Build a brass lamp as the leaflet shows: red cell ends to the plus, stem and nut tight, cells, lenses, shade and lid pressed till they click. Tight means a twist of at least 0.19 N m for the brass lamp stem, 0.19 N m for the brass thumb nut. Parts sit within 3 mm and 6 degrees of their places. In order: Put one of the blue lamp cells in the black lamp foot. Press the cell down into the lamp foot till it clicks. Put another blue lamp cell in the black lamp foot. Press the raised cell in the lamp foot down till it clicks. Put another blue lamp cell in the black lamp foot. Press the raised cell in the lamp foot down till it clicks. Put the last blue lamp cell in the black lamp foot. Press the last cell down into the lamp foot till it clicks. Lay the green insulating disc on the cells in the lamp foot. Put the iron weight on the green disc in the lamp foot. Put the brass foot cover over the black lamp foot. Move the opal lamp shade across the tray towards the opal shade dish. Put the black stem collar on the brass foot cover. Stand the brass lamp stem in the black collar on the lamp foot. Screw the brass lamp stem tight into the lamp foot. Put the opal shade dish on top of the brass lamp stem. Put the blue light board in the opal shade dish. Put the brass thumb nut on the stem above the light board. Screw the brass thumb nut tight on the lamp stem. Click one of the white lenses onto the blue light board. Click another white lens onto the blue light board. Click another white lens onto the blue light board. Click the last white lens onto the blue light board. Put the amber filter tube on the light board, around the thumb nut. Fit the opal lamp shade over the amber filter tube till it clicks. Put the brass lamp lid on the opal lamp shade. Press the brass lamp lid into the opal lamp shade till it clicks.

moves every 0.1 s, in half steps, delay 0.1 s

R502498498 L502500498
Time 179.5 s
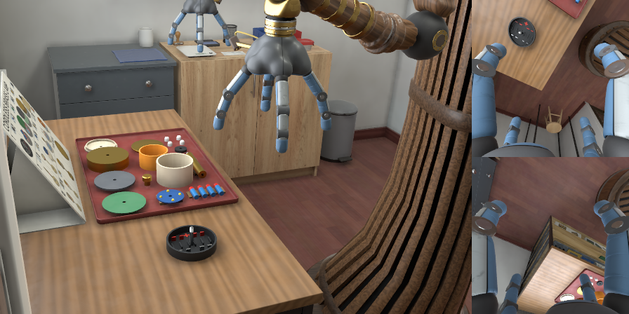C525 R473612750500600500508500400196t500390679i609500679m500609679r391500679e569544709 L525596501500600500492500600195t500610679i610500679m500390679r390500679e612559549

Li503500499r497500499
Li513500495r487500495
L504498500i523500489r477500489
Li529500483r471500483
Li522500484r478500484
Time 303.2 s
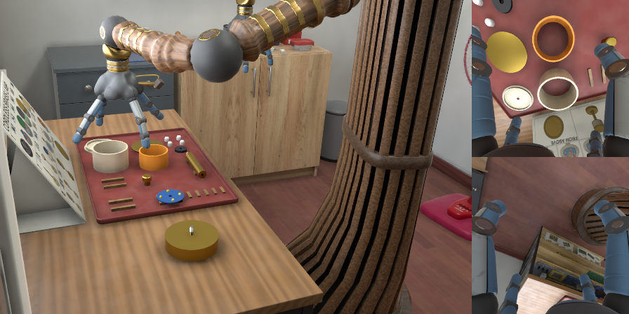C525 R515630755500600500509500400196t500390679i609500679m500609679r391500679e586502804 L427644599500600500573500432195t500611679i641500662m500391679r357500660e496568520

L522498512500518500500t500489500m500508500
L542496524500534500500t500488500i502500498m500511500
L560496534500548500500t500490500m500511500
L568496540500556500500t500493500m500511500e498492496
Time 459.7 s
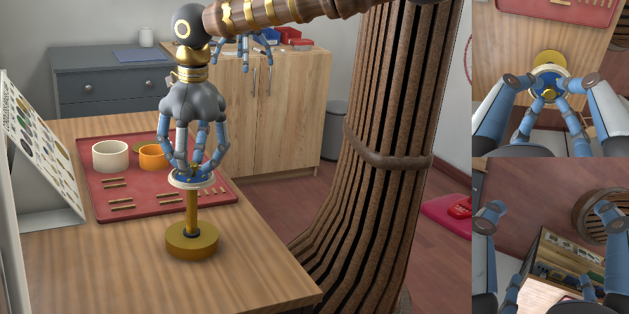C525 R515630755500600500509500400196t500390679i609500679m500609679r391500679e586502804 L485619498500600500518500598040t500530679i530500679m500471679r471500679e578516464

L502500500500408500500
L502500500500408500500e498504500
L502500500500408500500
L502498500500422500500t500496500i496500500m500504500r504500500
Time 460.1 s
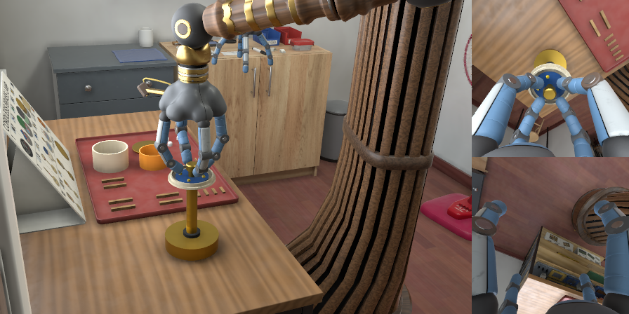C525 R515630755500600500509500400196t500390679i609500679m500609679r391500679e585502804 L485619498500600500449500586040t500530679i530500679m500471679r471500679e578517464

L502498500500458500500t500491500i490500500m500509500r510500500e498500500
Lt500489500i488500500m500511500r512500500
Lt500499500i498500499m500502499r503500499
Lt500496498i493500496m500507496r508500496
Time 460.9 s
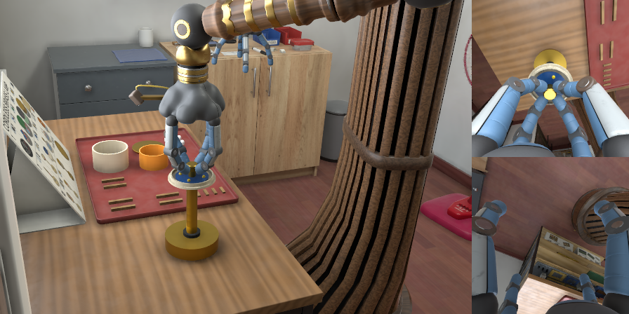C525 R515630754500600500509500400196t500390679i609500679m500609679r391500679e586502804 L485619498500600500422500563021t500520678i521500678m500480678r481500678e578517463

L502500502500552500500
L502500500500582502500m501511494e500496500
L502502500500592502500t500492496i486501493m501513493r513499493
L502502502500592500500t500490495i484501491m502516492r516499491e496496500
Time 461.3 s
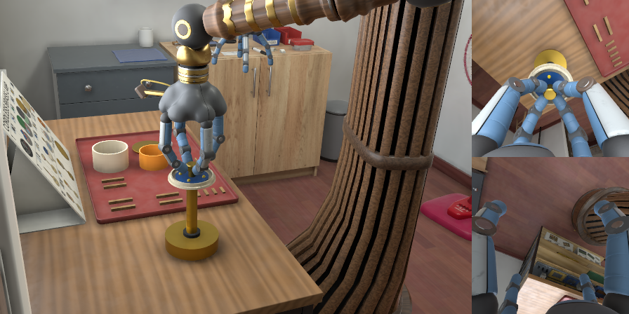C525 R515630755500600500509500400196t500390679i609500679m500609679r391500679e585502804 L485619498500600500457500590021t500520678i521499678m499480677r481501678e578517463

L502502502500592500500i483501490m502517491r517499490
L502502502500594500500r517499491e492494502
L502502502500594500500i483501491
L502502502500592500500
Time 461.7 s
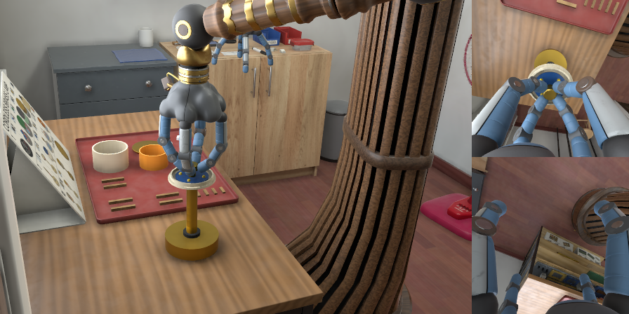C525 R515630755500600500509500400196t500390679i609500679m500609679r391500679e585502804 L485619498500600500527500596020t500519677i521499677m499480677r481500678e578516464

L502502502500592500500e492496502
L502502502500594500500
L502502502500592500500e496498500
L502502502500584500500
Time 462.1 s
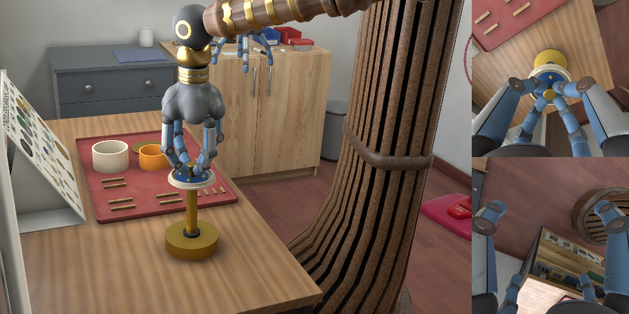C525 R515630755500600500509500400196t500390679i609500679m500609679r391500679e586502804 L485619498500600500584500554020t500520677i521499677m499480677r481500678e578515464

L502502502500574500500
L502502502500568500500e492498502
L502502502500568498500
L502502502500568500500r517498490
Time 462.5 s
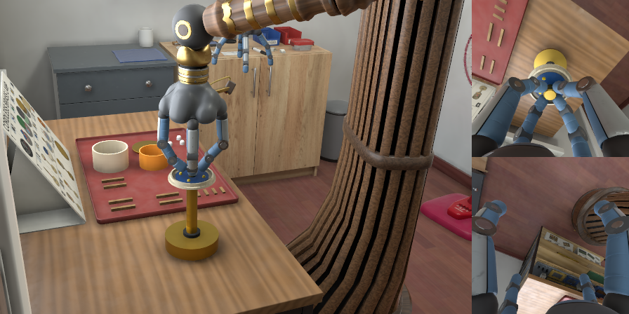C525 R515630755500600500509500400196t500390679i609500679m500609679r391500679e585502804 L485619498500600500600500500020t500520678i520499677m499480677r481501678e577514464

L504504502500566500500e498498500
L504504502500566500500i484502491m504516491r517497490
L502504502500568500500
L502504502500568500500e498498500
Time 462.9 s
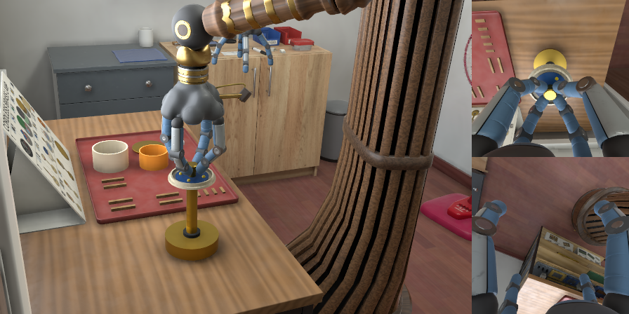C525 R515630755500600500509500400196t500390679i609500679m500609679r391500679e585502804 L485619498500600500587500450020t500520678i520499677m498480677r481501678e577513464

L502504500500568500500
L502504500500568498500m505516491r517495490
L504504500500568498500e496500500
L504504502500568500500i484505492m507516491r517493491
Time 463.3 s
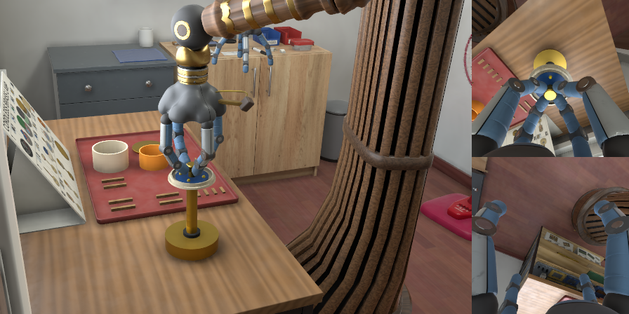C525 R515630755500600500509500400196t500390679i609500679m500609679r391500679e585502804 L484619498500600500550500413019t500520678i520498677m497481677r481503677e577513464

L504504502500566500500e498498500
L504504500500544500500t499490494i485507492m509515492r516491491
hold
L502504500500504500500t499490494i485509492r516490491
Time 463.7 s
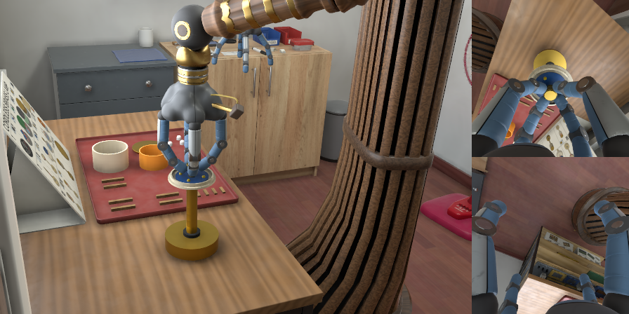C525 R515630755500600500509500400196t500390679i609500679m500609679r391500679e586502804 L485620498500600500514500401019t500520677i519497677m496481677r481503677e576512464

hold
Lt499490495i485510492m510515492r516489491
Lt499491495i487508493m507513493r514491492
L504500500t500496498i495504497m504506497r506496497
L504496500t500501500i500499500m499500500r500501500
L502492500t500501500i501500500m500499500r499500500
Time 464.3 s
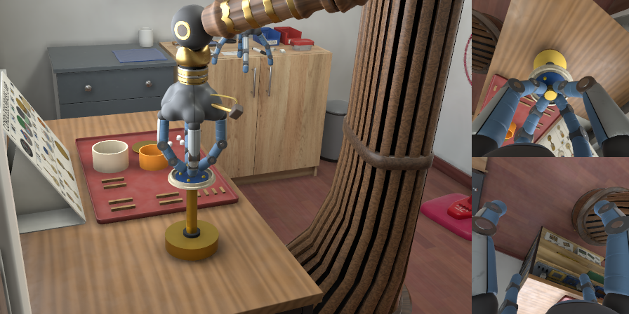C525 R515630755500600500509500400196t500390679i609500679m500609679r391500679e585502804 L485620498500600500513500401020t500520678i520497677m496481677r481503677e576512464

L502488500t500499500i499500500m501500500r501500500
L504476500t500500499i500501499m501500499r500499499
L504462502t500502499i502501499m500498499r498500499
L502452502t500510500i510501500m501490500r490498500e504470504
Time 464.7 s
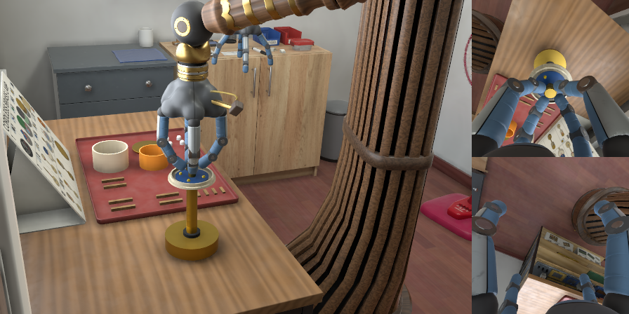C525 R515630754500600500509500400196t500390679i609500679m500609679r391500679e586502804 L485617498500600500513500401022t500521678i521496677m497479677r479504678e577511464

L502450502t500515502i516502502m502484502r483498502e506468504
L502466500t500518501i519502502m503480502r480498502e500480504
Lt500518501i520502501m502480502r480498501
Lt500513500m501486501
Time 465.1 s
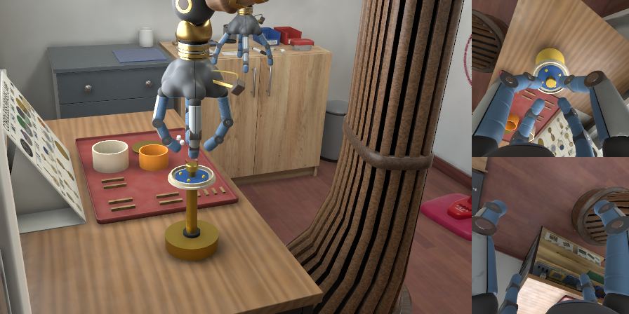C525 R515630755500600500509500400196t500390679i609500679m500609679r391500679e586502804 L485607498500600500513500401052t500537679i535498678m499465678r464502679e579505465

Lr492499500
L502498500
Lt500502500i503500501m501497500r497500501
Lt500512504i520500504m501487503r483500503
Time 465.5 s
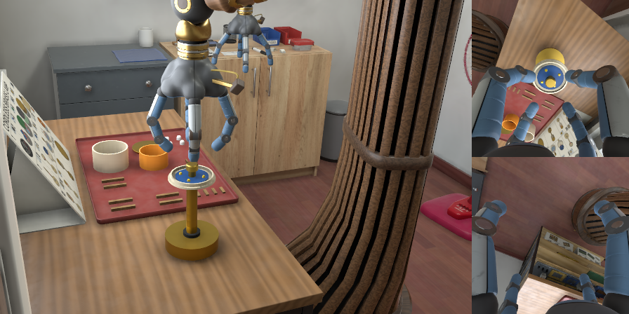C525 R515630755500600500509500400196t500390679i609500679m500609679r391500679e586502804 L485608498500600500513500401079t500550679i549500678m499451679r451500679e579505465

Lt500532506i548500503m500467505r452500503
Lt500547502i576501489m500453502r420500486
Lt500543496i566501481m500455496r431500481
Li540500482m500471495r460500482
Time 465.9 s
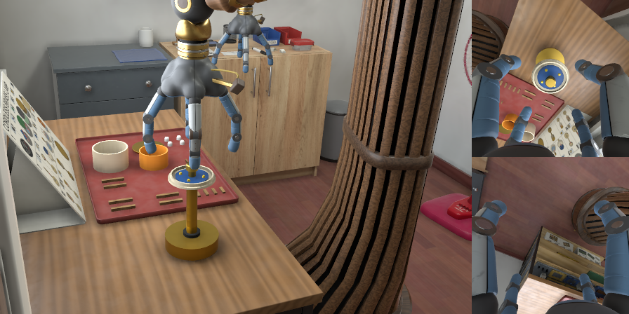C525 R515630755500600500509500400196t500390679i609500679m500609679r391500679e586502804 L485607498500600500513500401143t500583685i598500682m500419684r402500682e579505465

Lt500512496i517500489m500486496r484500489
Lt500506498i512500492r488500491
Li509500493
Lt500501500i507500495
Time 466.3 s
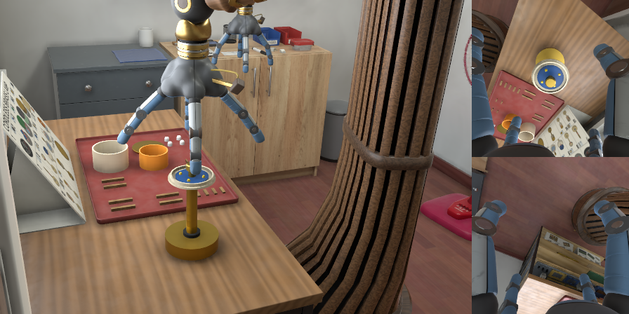C525 R515630755500600500509500400196t500390679i609500679m500609679r391500679e586502804 L485607498500600500513500401195t500610679i639500663m500391679r359500662e579505465

L502496504t500492500m500504500
L498484518500498500500t500488500m500510500
L494478538500496500500t500488500m500512500
L488494568500492500500t500491500m500511500e460492504
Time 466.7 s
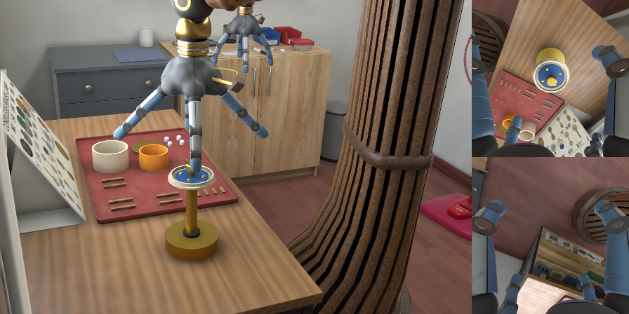C525 R515630754500600500509500400196t500390679i609500679m500609679r391500679e586502804 L484606499500600500513500401188t500603679i645500658m500396679r354500657e578504465

L486516590500488500500t500493500m500511500e438506506
L484528600500486500500t500495500m500511500e426516508
L482532600502486500500t500495500m500511500e422524510
L484534598502488500500t500493500m500511500e416526516
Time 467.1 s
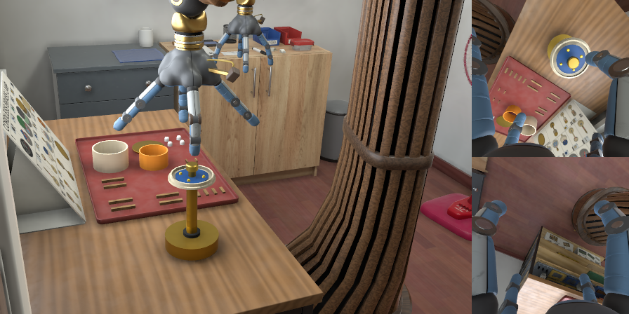C525 R515630755500600500509500400196t500390679i609500679m500609679r391500679e585502804 L481608517500600499522499402162t500592679i645500659m500411679r354500657e566505467

L484534598500488500500t500492500m500511500e414530518
L484534598500486502500t500492500m500512500e412534524
L484534598502486502500t500492500m500512500e412534530
L484534600502488500500t500492500m500512500e412538534
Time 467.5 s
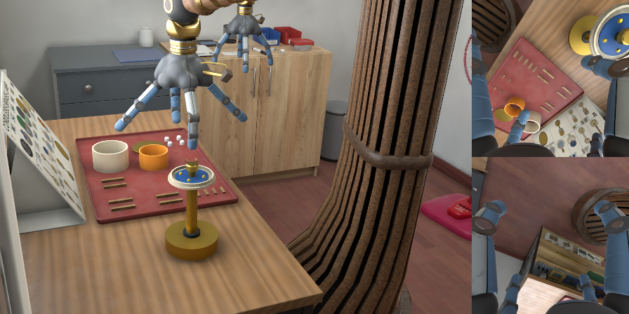C525 R515630755500600500509500400196t500390679i609500679m500609679r391500679e585501804 L476616539500600499532499405139t500583679i645500659m500424679r354500657e546511471

L484534598500488500500t500492500m500512500e410540540
L486534598500488500500t500492500m500512500e412540544
L484532598502488502500t500492500m500512500e416540550
L484534598502486502500t500489500m500512500e418544556
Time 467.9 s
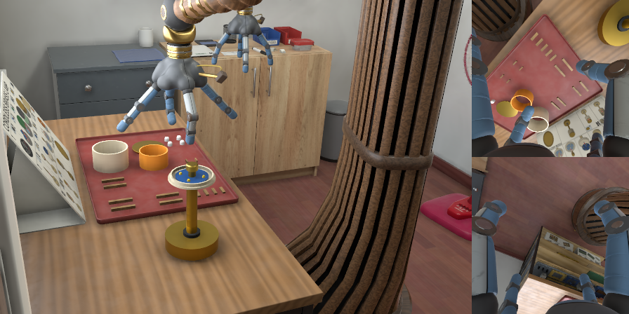C525 R515630755500600500509500400196t500390679i609500679m500609679r391500679e586501804 L472624561501600499542499409114t500573679i645500659m500439679r354500657e526519480

L484534598502486502500t500488500m500513500e420548564
L484534598500488502500t500488500m500513500e424548566
L484536596500488500500t500488500m500513500e428548570
L484534596502486500500t500488500m500513500e432540576
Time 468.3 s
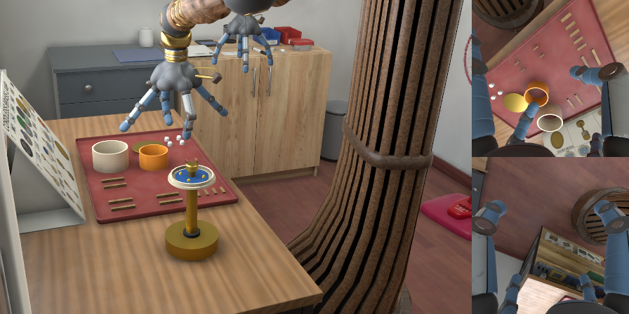C525 R515630755500600500509500400196t500390679i609500679m500609679r391500679e586501804 L468632583500600499551499414084t500558679i645500659m500454679r354500657e508529493

L484532598502486502500t500488500m500513500
L484532598502488502500t500488500m500513499
L484534596502488502500t500488500m500512499
L484534594500486502500t500488500m500506500e452540588
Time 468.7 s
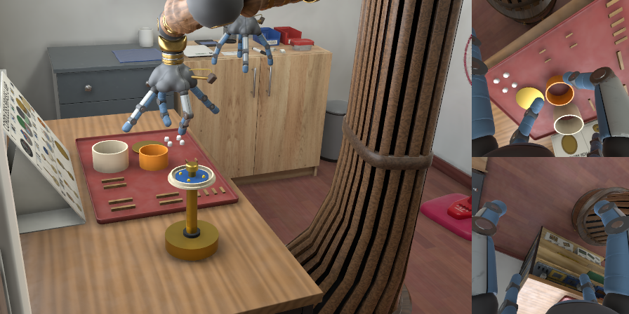C525 R515630755500600500509500400196t500390679i609500679m500609679r391500679e586501804 L464640606501600500560499420053t500543679i645500659m500470679r354500657e494539511

L484536592500486502500t500488500m500504500e456536592
L486540588502488502500t500488500e466538586
L488544574502490502500t500497498i501500499m500507497r501500501e476540576
L494544546502494502500t500500499m500501500r501500500e488536550
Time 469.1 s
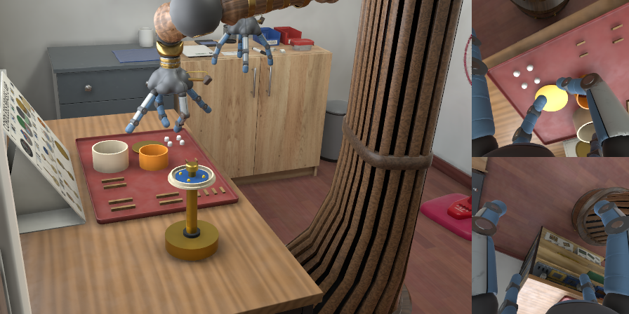C525 R515630755500600500509500400196t500390679i609500679m500609679r391500679e586501804 L459649627501600499568499427030t500527679i645500659m500477679r354500657e484547530

L498536520t500499500m500501500r501500500
L500518504t500491498i499500500m500508496r503500502
L502502498502500502500t500486494i496500503m500518490r505500504
L502498498t500500501i503500497m500497501r498500499
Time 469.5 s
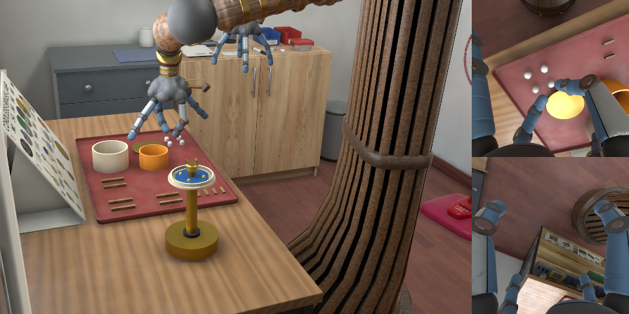C525 R515630755500600500509500400196t500390679i609500679m500609679r391500679e586501804 L458657634501600500570499429022t500523678i643500660m500481678r356500659e482553538

Lt500504503m500490505
L500504498
L500520496i503500497
L500534494i503500497
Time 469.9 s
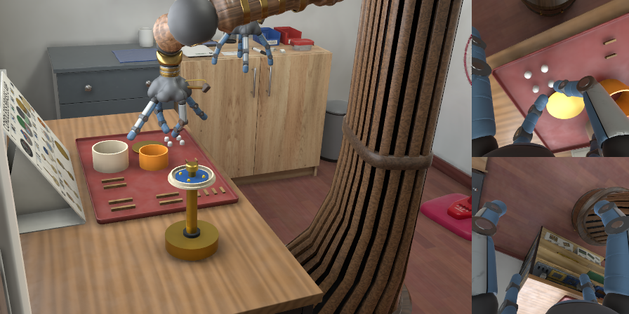C525 R515630755500600500509500400196t500390679i609500679m500609679r391500679e586501804 L458657634500600500570500429023t500522678i642500662m500479678r354500657e483553537

L500538494i503500497
L500530496i503500497
L502514498
L502502500i503500497
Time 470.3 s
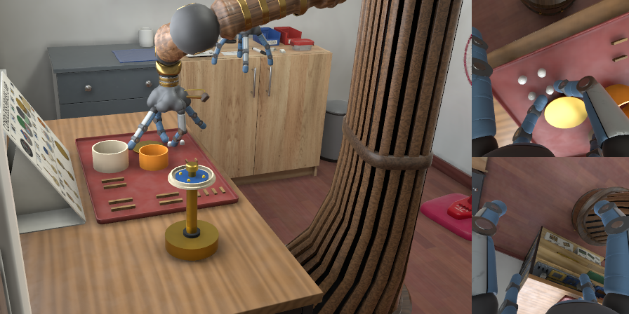C525 R515630755500600500509500400196t500390679i609500679m500609679r391500679e586501804 L458665633500600500570500429024t500522679i639500663m500478679r354500657e484558538

hold
Lt500497500i508500493m500504500
Lt500496500m500505500
Lt500496500
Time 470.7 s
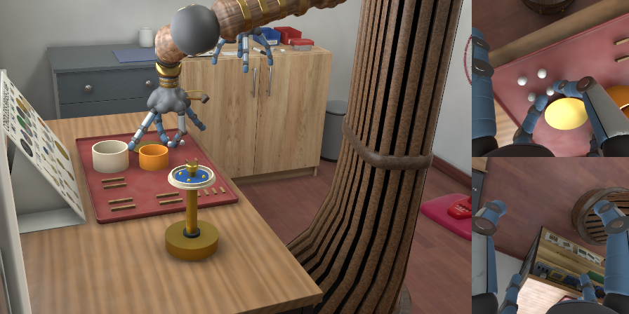C525 R515630755500600500509500400196t500390679i609500679m500609679r391500679e586501804 L457665633500600500570500429021t500520679i639500663m500480679r354500657e484559538

Lt500496500m500505500
Lt500496500m500505500
Lt500496500m500505500
Lt500499500m500502499
